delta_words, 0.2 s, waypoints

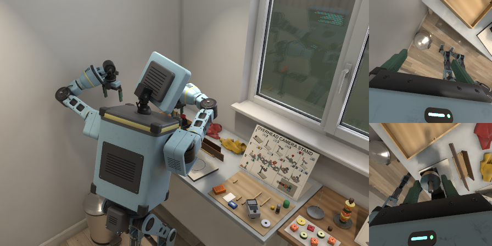R -50 1089 1740, 1 100 1, 92 -1 40, 53. L -456 964 1760, -1 100 1, 88 1 -47, 110. Base. Camera 1370, 0 55 83, 100 0 0

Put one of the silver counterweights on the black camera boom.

R right 0 open 7 L right 0
